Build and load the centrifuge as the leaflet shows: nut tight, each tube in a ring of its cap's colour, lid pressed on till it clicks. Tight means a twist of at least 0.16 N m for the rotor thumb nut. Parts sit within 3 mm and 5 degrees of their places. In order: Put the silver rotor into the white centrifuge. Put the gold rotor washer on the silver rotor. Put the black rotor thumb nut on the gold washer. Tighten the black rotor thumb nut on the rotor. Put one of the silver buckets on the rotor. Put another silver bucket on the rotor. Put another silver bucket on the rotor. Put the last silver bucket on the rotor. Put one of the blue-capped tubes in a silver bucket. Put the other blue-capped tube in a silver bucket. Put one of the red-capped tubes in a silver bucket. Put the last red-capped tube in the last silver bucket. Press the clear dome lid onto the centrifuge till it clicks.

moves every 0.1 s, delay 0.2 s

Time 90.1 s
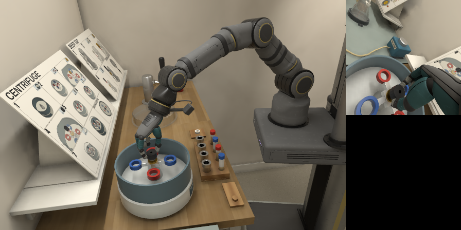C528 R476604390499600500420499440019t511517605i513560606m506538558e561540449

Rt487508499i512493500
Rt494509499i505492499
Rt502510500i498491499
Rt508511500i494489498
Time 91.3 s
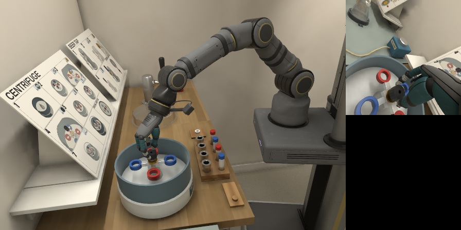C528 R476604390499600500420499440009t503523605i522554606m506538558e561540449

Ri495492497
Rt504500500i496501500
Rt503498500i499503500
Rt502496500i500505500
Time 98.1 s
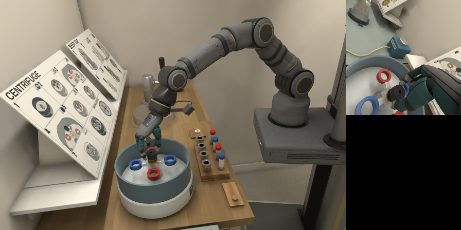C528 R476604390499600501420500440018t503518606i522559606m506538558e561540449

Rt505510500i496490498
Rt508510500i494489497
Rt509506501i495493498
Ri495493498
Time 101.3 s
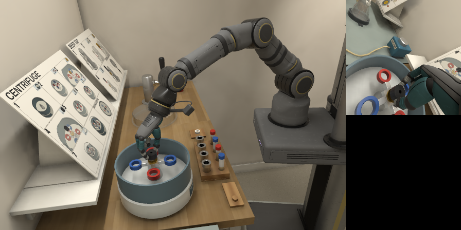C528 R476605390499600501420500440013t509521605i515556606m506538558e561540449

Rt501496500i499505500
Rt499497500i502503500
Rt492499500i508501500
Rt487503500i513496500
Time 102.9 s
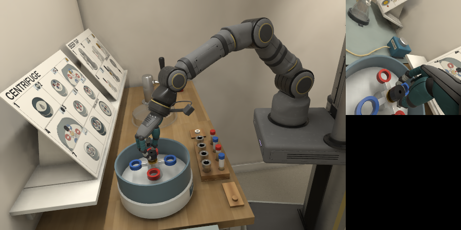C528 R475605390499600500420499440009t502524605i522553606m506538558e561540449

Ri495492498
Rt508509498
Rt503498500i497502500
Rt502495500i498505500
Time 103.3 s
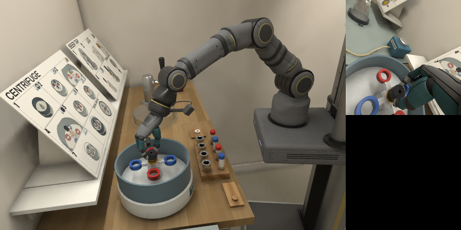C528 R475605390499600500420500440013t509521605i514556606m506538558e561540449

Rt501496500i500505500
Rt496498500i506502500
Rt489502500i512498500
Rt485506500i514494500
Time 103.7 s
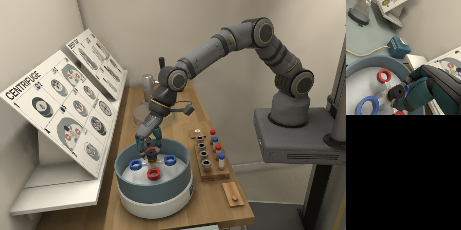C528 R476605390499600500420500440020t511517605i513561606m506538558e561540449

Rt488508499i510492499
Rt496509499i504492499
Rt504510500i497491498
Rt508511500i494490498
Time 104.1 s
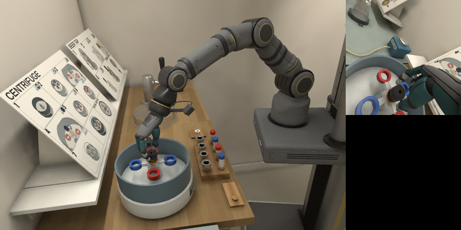C528 R476605390499600501420500440011t496522605i528554606m506538558e561540449

Rt509506501
Ri495493498
Rt509505500i495494498
Rt509505499i493494497
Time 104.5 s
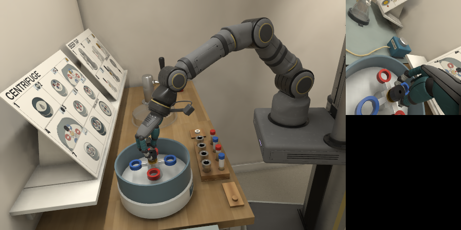C528 R476605390499600500420499440005t499527605i526551606m506538558e561540449

Rt510505499i493494497
Rt511506498i493494497
Rt511507498i494493497
Rt511508498i495492498
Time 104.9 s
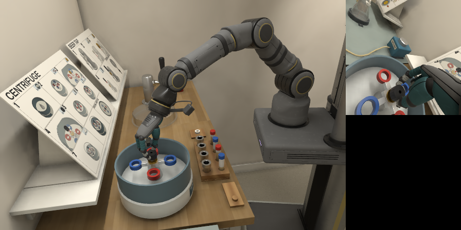C528 R476605390499600500420499440010t503523605i521554606m506538558e561540449

Ri496492498
Rt504500500i496501500
Rt502497500i498504500
Rt501496500i499505500
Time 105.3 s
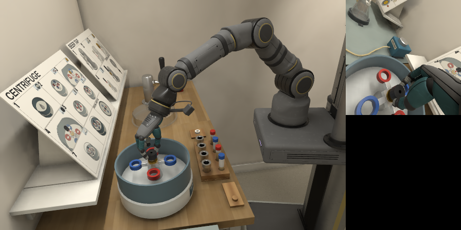C528 R476605390499600501420500440014t511520605i514556606m506538558e561540449

Rt498497500i503503500
Rt491500500i509500500
Rt486505500i513495500
Rt487508499i513493500
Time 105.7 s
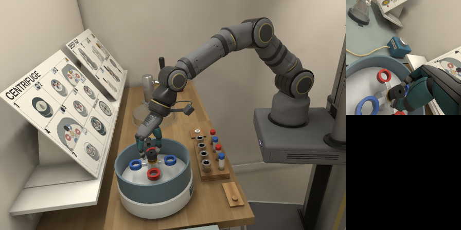C528 R476605390499600501420500440020t510516605i514561606m506538558e561540449

Rt493508499i507492500
Rt501509500i500491499
Rt507510500i495490498
Rt508510500i494490497
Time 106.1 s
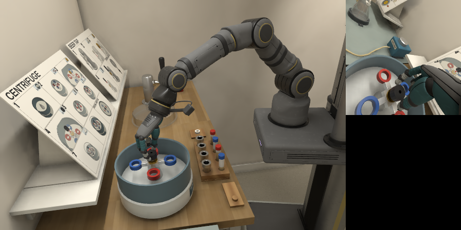C528 R476605390499600501420500440007t497525605i528552606m506538558e561540449

Rt509506501i495493498
Rt509505500i494494497
Rt510505500
Rt510505499i493494497
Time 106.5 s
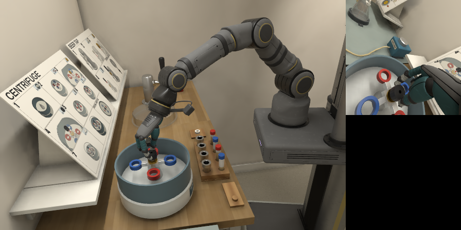C528 R476605390499600500420499440005t499526605i526551606m506538558e561540449

Rt510506498i493494497
Rt511506498i493493498
Rt510508498i494492498
Rt509509498i495492498
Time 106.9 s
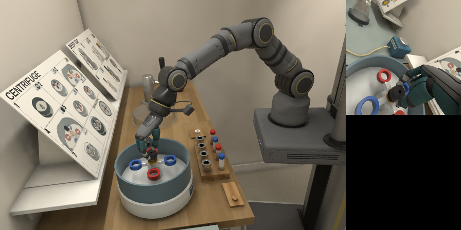C528 R476605390499600501420500440011t505523605i520555605m506538558e561540449

Rt507510498
Rt503498500i498502500
Rt501495500i499505500
Rt499496500i501505500
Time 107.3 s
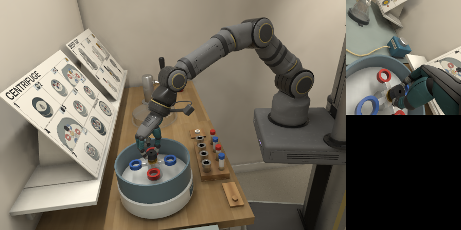C528 R476605390499600501420500440014t511520605i513556606m506538558e561540449

Rt494498500i507502500
R500500501t487503500i512497500
Rt485507499i514493500
Rt490508499i509492500
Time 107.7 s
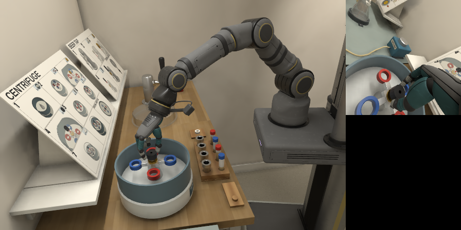C528 R476605390499600500420499440020t508516606i517560606m506538558e561540449

Rt498509499i502492499
Rt505510500i496491498
Rt508511500i494490497
Rt509506501i495492498
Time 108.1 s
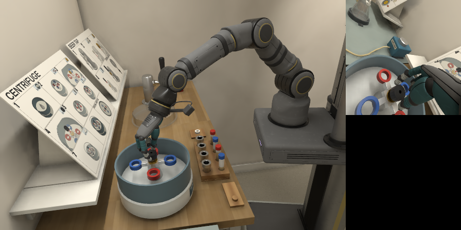C528 R476605390499600501420500440007t497525605i527552606m506538558e561540448

Rt509505500i495493498
Rt509505500i494493498
Rt510505499i494493497
Rt510506499i493494497
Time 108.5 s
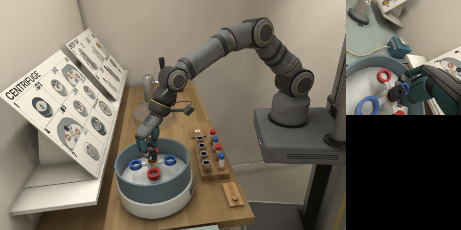C528 R476605390499600500420499440007t500525605i525552606m506538558e561540449

Rt511506498i493493497
Rt511507498i494493497
Rt510508498i495492497
Rt509509498
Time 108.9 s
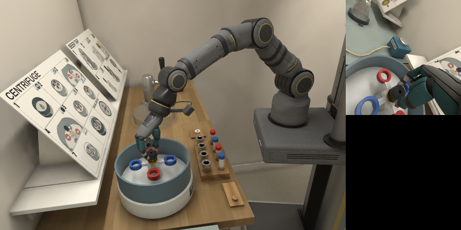C528 R476605390499600500420500440012t506522605i517555606m506538558e561540449

Rt504499500i497501500
Rt502496500i499504500
Rt501495500i500505500
Rt496497500i504503500
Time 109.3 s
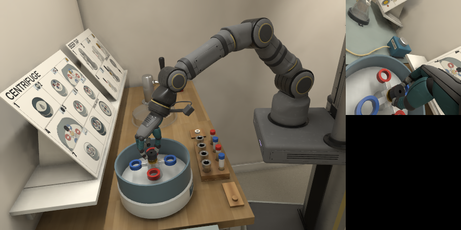C528 R476605390499600500420500440016t511519605i513558606m506538558e561540449

Rt490501500i510499500
Rt486505500i514494500
Rt488508499i512493500
Rt494509499i505492499
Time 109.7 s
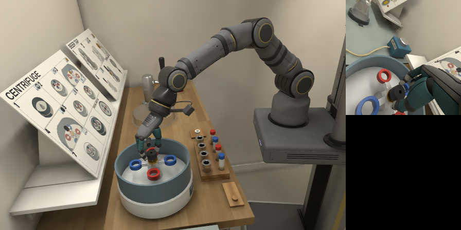C528 R476605390499600501420500440018t502518606i522559606m506538558e561540448

Rt502510500i498491499
Rt507511500i494490498
Rt509507501
Rt509505500i495493498
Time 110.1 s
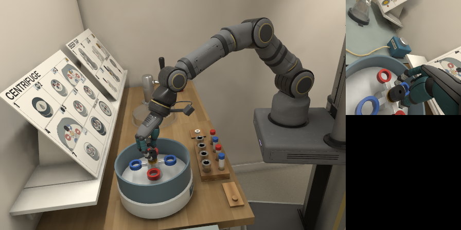C528 R476605390499600501420500440005t498526605i526551605m506538558e561540448

Rt509505500i495494498
Rt509505499i494494497
Rt510505499i493494497
Rt511506498i493494497
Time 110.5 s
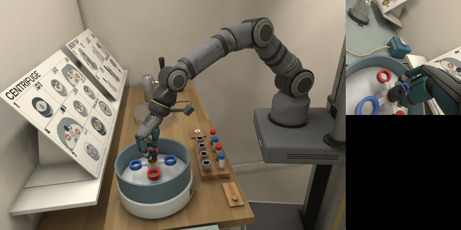C528 R476605390499600500420499440007t501525605i524552606m506538558e561540449

Rt511507499i494493498
Rt511508498i495492498
Ri496492498
Rt505500500i497501500
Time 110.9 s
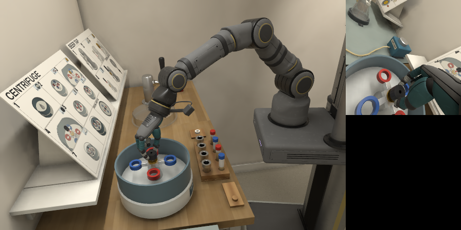C528 R476605390499600500420499440013t508521605i516556606m506538558e561540449

Rt503497500i498503500
Rt502496500i499505500
Rt499497500i502503500
Rt492500500i508501500
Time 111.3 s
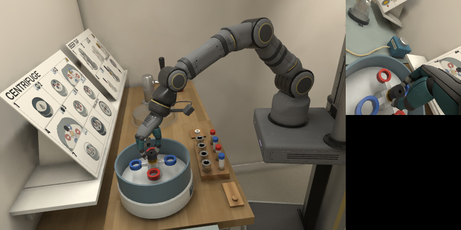C528 R476605390499600500420499440018t512518605i513559606m506538558e561540449

Rt487504500i513496500
Rt486507499i514493500
Rt491508499i508493499
Rt499509500i501492499
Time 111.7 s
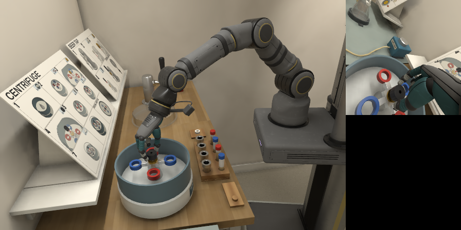C528 R476605390499600501420500440015t500519605i525557606m506538558e561540448

Rt506510500i495490498
Rt508510500i493490498
Rt509506500i495493498
Ri495494498
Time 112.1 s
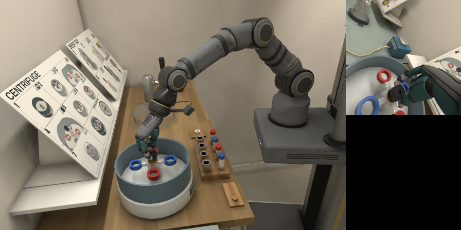C528 R476605390499600500420500440004t498527605i526551606m506538558e561540449

Rt509505500i494494498
Rt510505499i494494497
Rt510505499i493494497
Rt511506498i494493497
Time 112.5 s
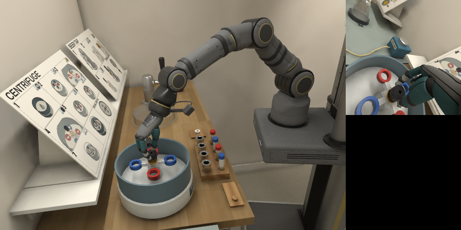C528 R476605390499600500420499440008t501524605i523553606m506538558e561540449

Rt511508498i494493497
Rt510509498i495492498
hold
Rt503499500i497502500
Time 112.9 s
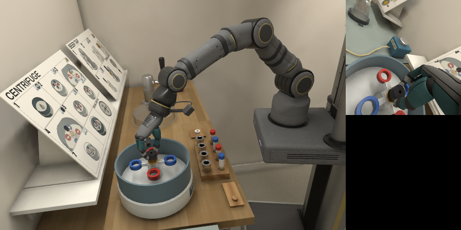C528 R476605390499600500420500440013t509521605i515556605m506538558e561540449

Rt501496500i499505500
Rt500496500i501505500
Rt495498500i506502500
Rt489502500i511498500
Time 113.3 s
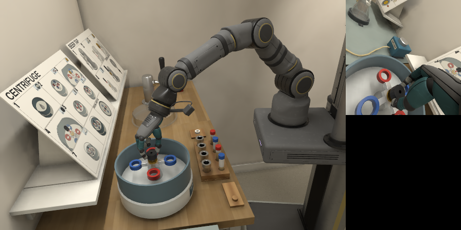C528 R476605390499600500420499440019t512517605i513560606m506538558e561540449

Rt486506500i514494500
Rt489508499i510493500
Rt496509499i504492499
Rt503510500i497491499
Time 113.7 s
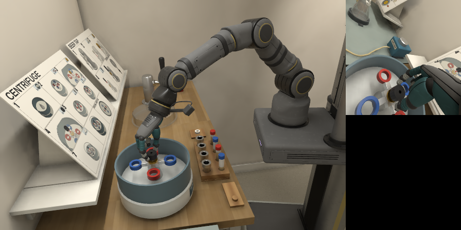C528 R476605390499600501420500440013t498521605i527556606m506538558e561540448

Rt508510500i494490498
Rt509506501
Ri495493498
R500500501t509505500i495493497
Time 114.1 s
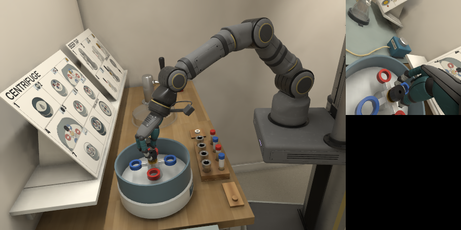C528 R476605390499600500420499440005t499526605i526551606m506538558e561540449

Rt510506499i494493497
Rt510506499i493494497
Rt511506498i493494497
Rt512506498i493493497
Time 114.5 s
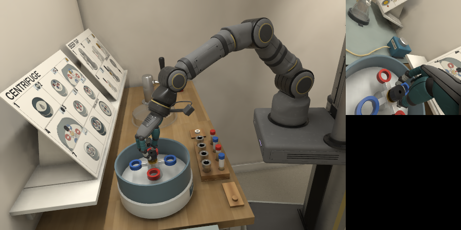C528 R476605390499600500420499440008t501525605i522553606m506538558e561540449

Rt512506499i494492498
Rt512507499
Rt509497501i497501500
Rt508494501i498504500
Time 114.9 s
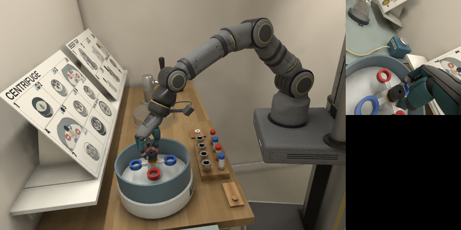C528 R475605390499600500420499440011t504523604i514555606m506538558e561541449

Rt507494501i499505500
Rt500497500i503503500
Rt492500500i509500500
Rt486504500i513496500
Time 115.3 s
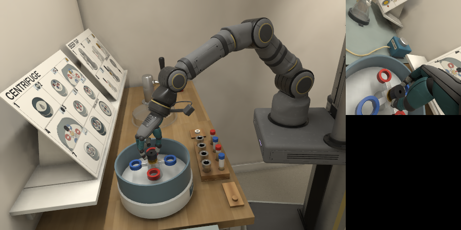C528 R476605390499600500420500440019t511517605i514560606m506538558e561540449

Rt487507499i513493500
Rt493508499i507492499
Rt501510500i500491499
Rt506511500i494490498
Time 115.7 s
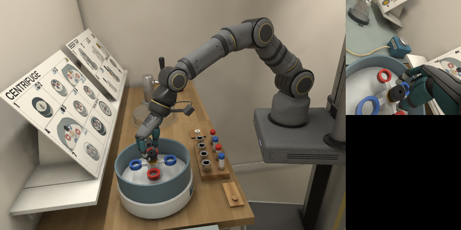C528 R476605390499600501420500440011t497522605i528554606m506538558e561540448

Rt508510500i494491498
Rt509506500i495493498
Ri495494498
Rt509505499i494494497
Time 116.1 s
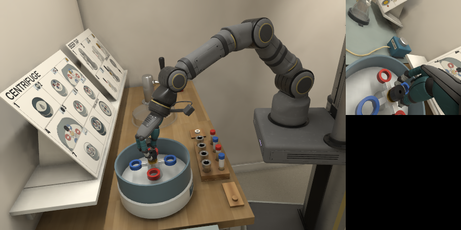C528 R476605390499600500420499440005t499526605i526551606m506538558e561540449

Rt510505499i493494497
Rt512505499i493494497
Rt513505499i493494497
Rt514506499i494493498
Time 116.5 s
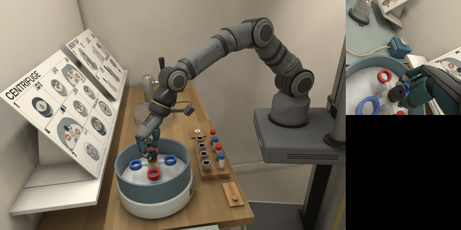C528 R476605389499600500420499440008t500525604i521553605m506538558e561540449

Rt514507499i494493498
Rt512507499
Rt508495501i498503500
Rt507492501i500506500
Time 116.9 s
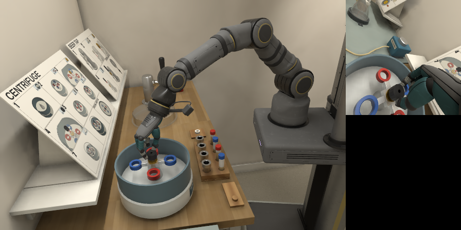C528 R475605390499600501420499440010t506524604i513555606m506538558e560541449

Rt504493501i502506500
Rt496498500i507502500
Rt488503500i512497500
Rt485507499i513493500
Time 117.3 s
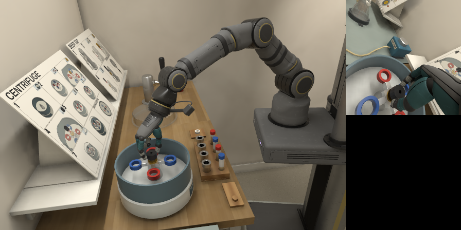C528 R476605390499600501420499440020t510516605i515561606m506538558e561540449

Rt490508499i509492500
Rt498509499i502492499
Rt505510500i496491498
Rt508510500i494490497
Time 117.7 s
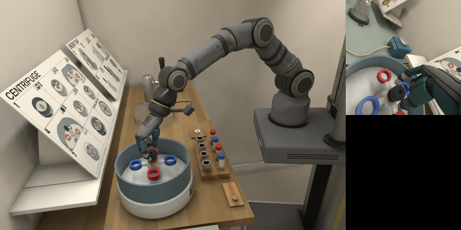C528 R476605390499600501420500440008t497524605i528552606m506538558e561540448

Rt509506501i495493498
Ri495493498
Rt509505500i494494498
R500500501t509505499i493494498
Rt511505499i493494498
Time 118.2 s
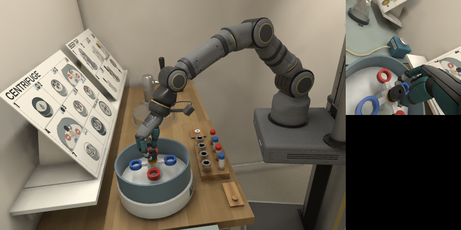C528 R476605390499600501420500440006t500526605i525552606m506538558e561540449

Rt512505499i493494498
Rt514506499i494493497
Ri494493497
Rt512507499
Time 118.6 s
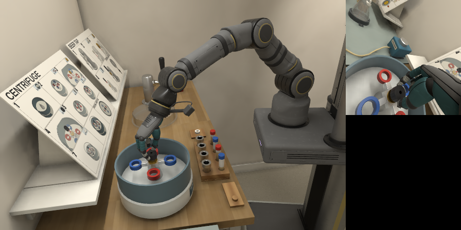C528 R475605390499600501420499440009t502524604i517555606m506538558e561541449

Rt509505499i498493498
Rt508499500i499499499
Rt507493501i499505500
Rt507492501i500506500
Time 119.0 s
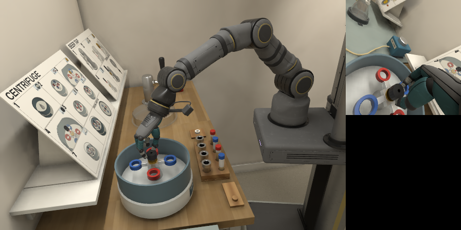C528 R475605390499600501420499440010t506523604i513555605m506538558e560541449

hold
hold
Rt500499500
hold
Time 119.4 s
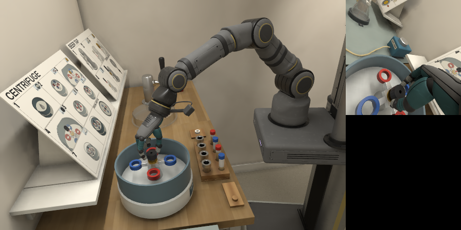C528 R476605390499600501420500440021t512515605i513561605m506538558e561540448

Rm500500501
Rt500501499i500501500m500499504
hold
Rt500499499i500503500
Rt500498500i500502500
R500500501
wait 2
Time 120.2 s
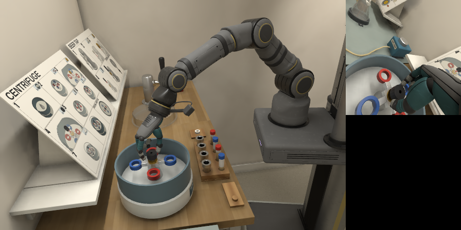C528 R476605390499600501420500440023t512514604i513564605m506537562e561540448

R500500501
R500501501
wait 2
R500500501
hold
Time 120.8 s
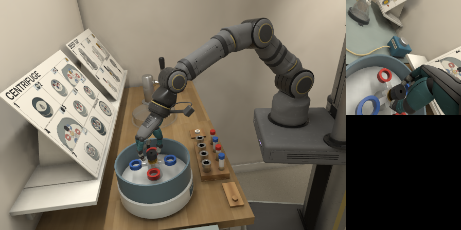C528 R476606390499600501420500440023t512514604i513564605m506537562e561541448

R500501501
hold
hold
R500500501
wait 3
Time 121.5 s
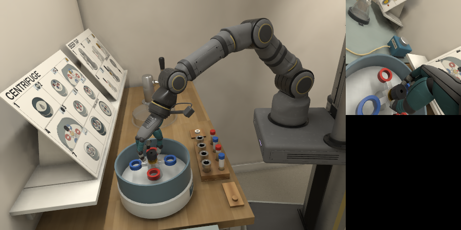C528 R476606390499600501420500440023t512514604i513564605m506537562e560541448

hold
R500498501
R500497501
hold
R500497501
R500497501
hold
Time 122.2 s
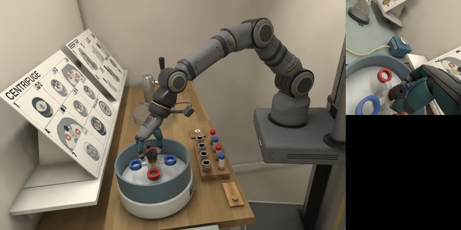C528 R476606390499600501420500440023t512514604i513564605m506537562e561541448

hold
hold
Rt500503500i500497500
Rt500506500i500495500
hold
